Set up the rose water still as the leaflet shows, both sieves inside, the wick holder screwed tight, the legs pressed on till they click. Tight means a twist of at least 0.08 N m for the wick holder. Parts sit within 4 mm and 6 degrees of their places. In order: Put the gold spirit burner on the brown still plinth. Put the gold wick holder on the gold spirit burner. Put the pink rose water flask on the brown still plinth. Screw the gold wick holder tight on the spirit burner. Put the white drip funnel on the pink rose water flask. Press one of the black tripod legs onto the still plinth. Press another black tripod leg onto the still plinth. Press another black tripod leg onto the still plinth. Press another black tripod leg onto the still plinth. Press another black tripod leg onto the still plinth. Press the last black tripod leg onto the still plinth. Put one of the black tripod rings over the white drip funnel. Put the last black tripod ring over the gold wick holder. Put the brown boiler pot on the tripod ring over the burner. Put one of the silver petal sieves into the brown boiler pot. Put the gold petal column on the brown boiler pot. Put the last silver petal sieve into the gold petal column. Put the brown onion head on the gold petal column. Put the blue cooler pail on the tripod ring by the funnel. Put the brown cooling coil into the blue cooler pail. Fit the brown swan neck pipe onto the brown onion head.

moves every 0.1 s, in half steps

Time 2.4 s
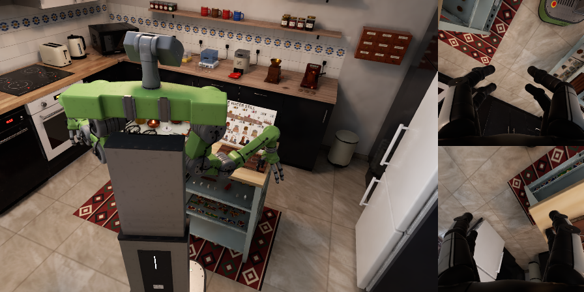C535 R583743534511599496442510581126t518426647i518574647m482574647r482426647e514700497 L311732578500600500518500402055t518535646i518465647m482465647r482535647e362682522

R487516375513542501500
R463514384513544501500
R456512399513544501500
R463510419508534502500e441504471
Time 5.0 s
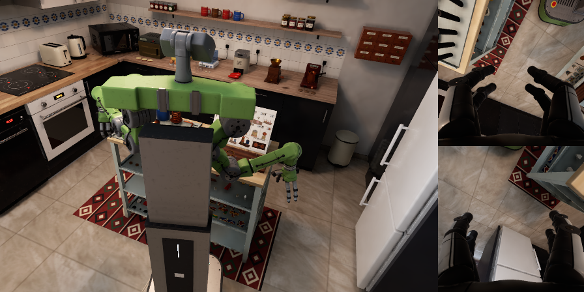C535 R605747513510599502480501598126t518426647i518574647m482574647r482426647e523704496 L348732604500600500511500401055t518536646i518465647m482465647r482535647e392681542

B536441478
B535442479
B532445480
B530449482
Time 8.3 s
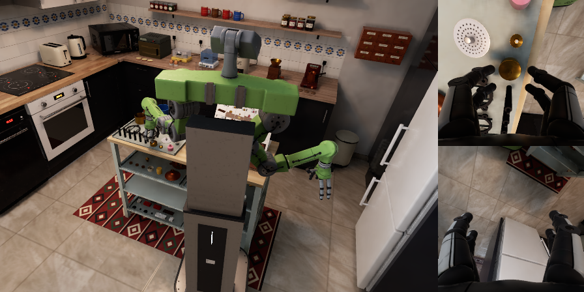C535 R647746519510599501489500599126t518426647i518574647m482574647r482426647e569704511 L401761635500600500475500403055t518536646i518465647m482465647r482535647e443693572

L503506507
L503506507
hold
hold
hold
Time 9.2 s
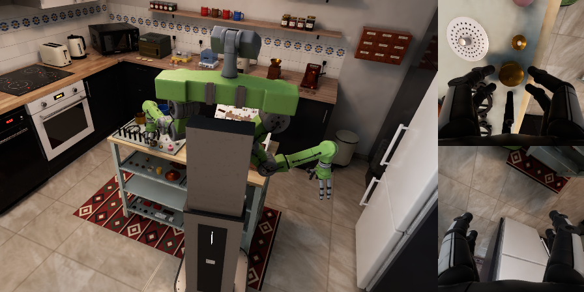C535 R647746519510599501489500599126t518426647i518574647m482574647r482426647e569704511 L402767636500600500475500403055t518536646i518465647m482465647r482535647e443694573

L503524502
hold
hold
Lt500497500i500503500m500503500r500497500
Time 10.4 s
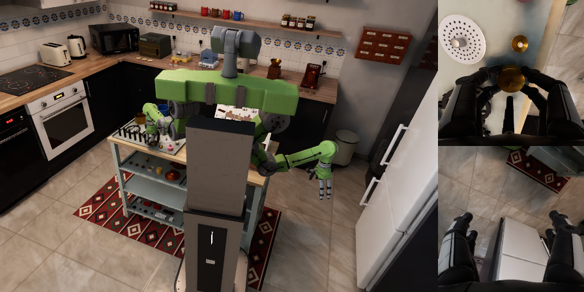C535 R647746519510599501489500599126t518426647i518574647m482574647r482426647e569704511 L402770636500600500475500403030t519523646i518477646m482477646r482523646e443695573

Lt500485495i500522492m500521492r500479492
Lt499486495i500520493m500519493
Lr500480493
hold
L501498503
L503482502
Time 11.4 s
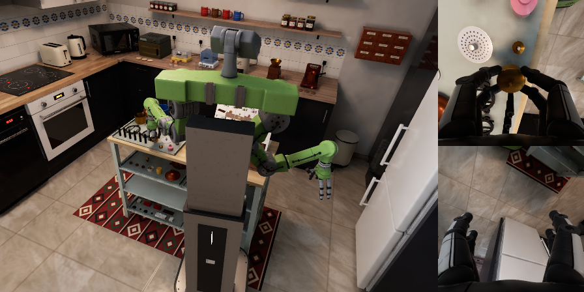C535 R647746519510599501489500599126t518426647i518574647m482574647r482426647e569704511 L406759635500600501474501404030t519523646i518477646m482477646r482523646e446694570

L606450492500528500500t500480492i500530487m500529488r500471487
L624470489498534499500
L629482487498532499500t499480492
L631492488499530497500
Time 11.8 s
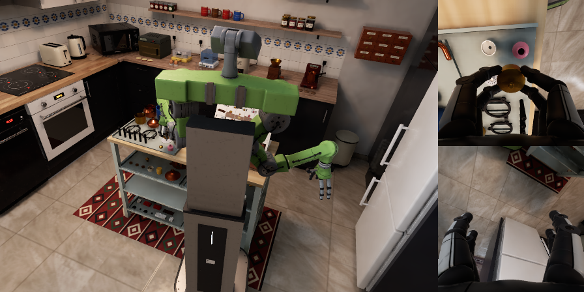C535 R647746519510599501489500599126t518426647i518574647m482574647r482426647e569704511 L429751633500600502454501411029t519522646i518477646m482478645r482523646e457696562

L632494487499530497500
L631496484498530499500
L631498484498528499500
L631500484497528501500
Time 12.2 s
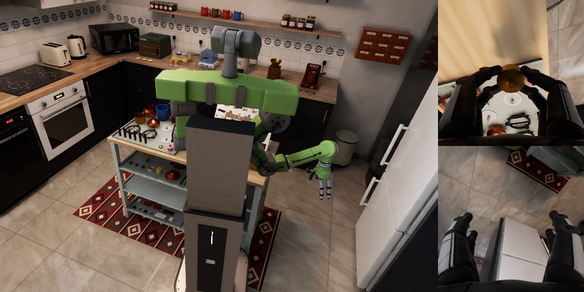C535 R647746519510599501489500599126t518426647i518574647m482574647r482426647e569704511 L456749629500600502437501422029t519522646i518477646m482478646r482523646e467698555

L633502482497528501500
L633504482497528501500
L633506482497528498500
L633508482497528498500
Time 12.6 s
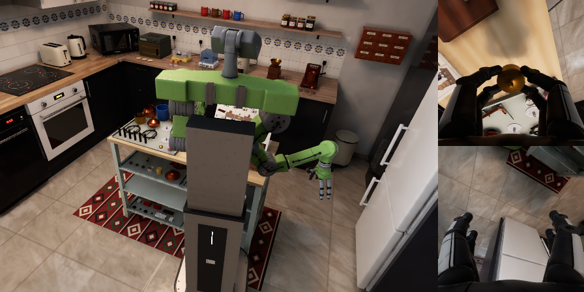C535 R647746519510599501489500599126t518426647i518574647m482574647r482426647e569704511 L482749625499600500423499436029t519522646i518477646m482478646r482523646e474699552

L631510484498528499500
L631512484499530497500
L630516486499532497500
L630522486499534497500
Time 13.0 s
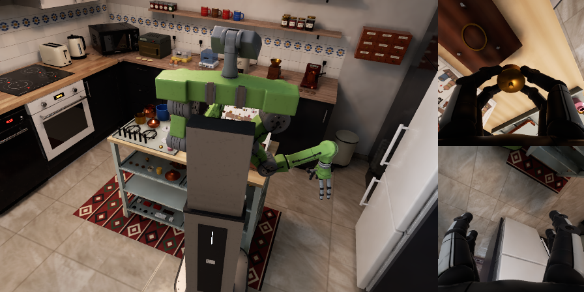C535 R647746519510599501489500599126t518426647i518574647m482574647r482426647e569704511 L509751621499600500411499454029t519522646i518477646m482478646r482523646e481700553

L625528487501536498500
L606538487501528498500
L582546492499518497500
L549550497499510497500
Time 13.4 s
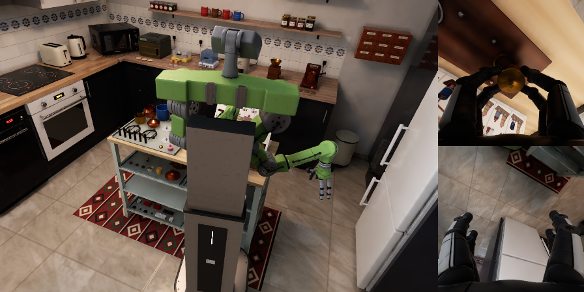C535 R647746519510599501489500599126t518426647i518574647m482574647r482426647e568704511 L530757618499600500404499472029t519522646i518477646m482478646r482523646e490701556

L522544502
L506530501
Le489478487
hold
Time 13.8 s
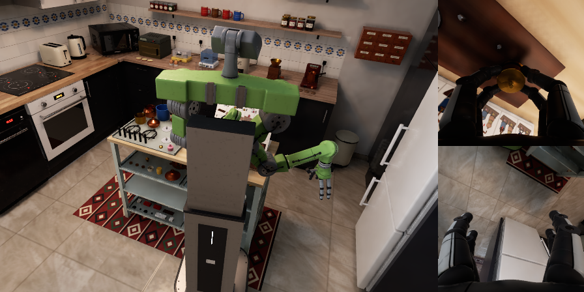C535 R647746519510599501489500599126t518426647i518574647m482574647r482426647e568704511 L533763617500600500403500474029t519522646i518477646m482478645r482523646e491703556

hold
Le493474489
Le493474489
hold
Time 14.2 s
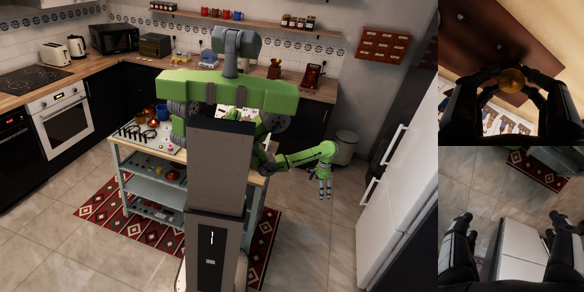C535 R647746519510599501489500599126t518426647i518574647m482574647r482426647e569704511 L533763618500600500403500474029t519522646i518477646m482478645r482523646e490702557

hold
L503506502
L501510503
L501514503
L502514504
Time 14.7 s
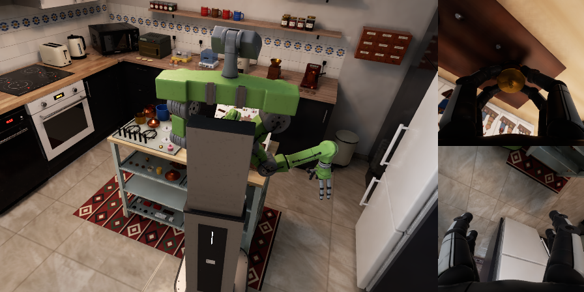C535 R647746519510599501489500599126t518426647i518574647m482574647r482426647e568704511 L532764617500600500403500474029t519522646i518477646m482478645r482523646e490703556

L503514502
L503516502
L503516502i501530487m501528488r501471487
L502514504i501530487m501528488r501471487
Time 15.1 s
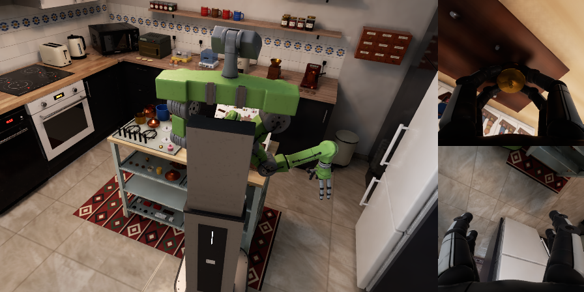C535 R647746519510599501489500599126t518426647i518574647m482574647r482426647e568704511 L532767617500600500403500474029t519522646i518477646m482478645r482523646e490703556

L502512504i501530487m501528488r501471487
Li501530487m501528488r501471487
Li501530487m501528488r501471488
L502504504i501530487m501528488r501471488
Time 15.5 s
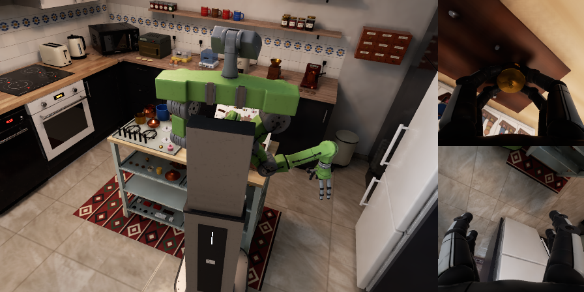C535 R647746519510599501489500599126t518426647i518574647m482574647r482426647e569704511 L532767618501600500403501474029t519522646i518477646m482478645r482523645e490703556

Li501530487m501528488r501471488
Li501530487m501528488r501471488
L503504502i501530487m501528488r501471488
Li501530487m501528488r501471488
Li501530487m501528488r501471487
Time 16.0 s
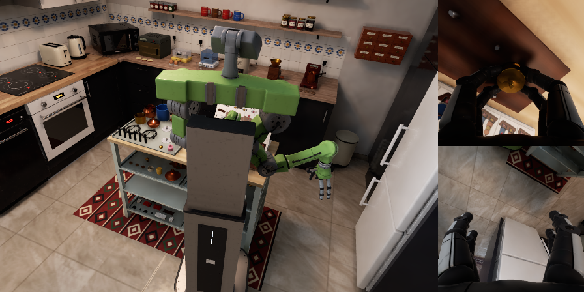C535 R647746519510599501489500599126t518426647i518574647m482574647r482426647e568704511 L532767618500600500403500474029t519522646i518477646m482478645r482523646e490703556

Lt499487496i501519494m501518494r501482494
Lt500498499i500503499m500503499r500497499
Lt500501500i500499500m500499500r500501500
Lt500501500i500499500m500499500r500501500
Lt500502500i500499500m500499500r500501500
Lt500502500i500498500m500498500r500502500
Lt500506500i500494500m500494500r500506500
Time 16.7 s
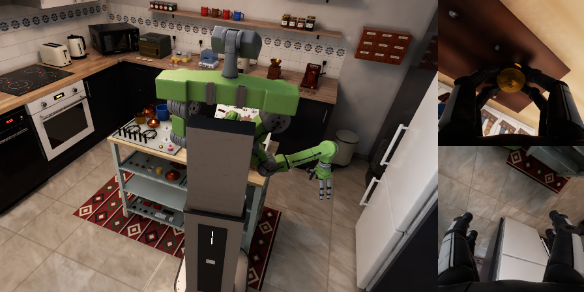C535 R647746519510599501489500599126t518426647i518574647m482574647r482426647e568704511 L532767618500600500403500474036t519526646i518474646m482475646r482525646e490703556

Lt499507500i500493500m500492500r500508500
Lt499505500i500495500m500494500r500508500
Lm500497500r500503500
L502494504r500500501
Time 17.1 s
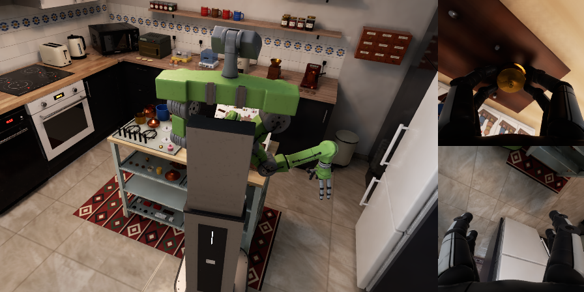C535 R647746519510599501489500599126t518426647i518574647m482574647r482426647e568704511 L532767618500600500403500474048t518532646i518468646m482468646r482533646e490703556

L502472504
L498446503t500496501i500504501m500504501r500497501
L485424505i500504500r500495500
L460418508499494502500t500496500i500505500m500504500r500495500
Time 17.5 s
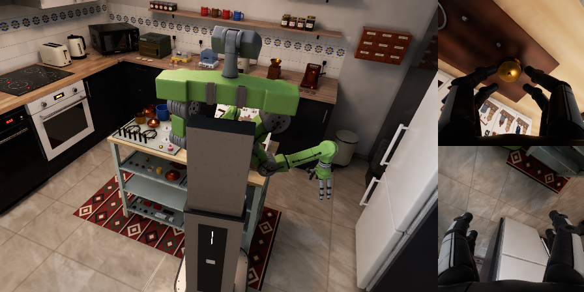C535 R647746519510600501489500599126t518426647i518574647m482574647r482426647e568704511 L531756618501600500403501474043t518529647i518470647m482470647r482530647e489701556

L422438516499482502500m500503499r500497499
L390464520499470502500t500492498i500512497m500512497r500489497
L374488522499466502500t500499500i500501500m500501500r500499500
L373500521499466502500t500494499i500508499m500508499r500492499
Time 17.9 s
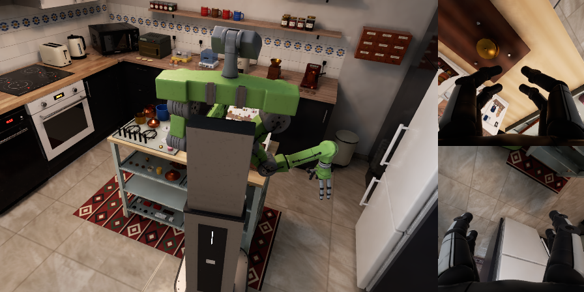C535 R647746519510600501489500599126t518426647i518574647m482574647r482426647e568704511 L511746621501600501409501458029t518523646i518478645m482478645r482522645e482699553

L371508520498466503500t500502501i500496502m500496502r500503502e455500475
L371508520498464503500i500497501e460498478
L370508517499462502500m500496501r500504501e462500482
L370510514499460502500e464504485
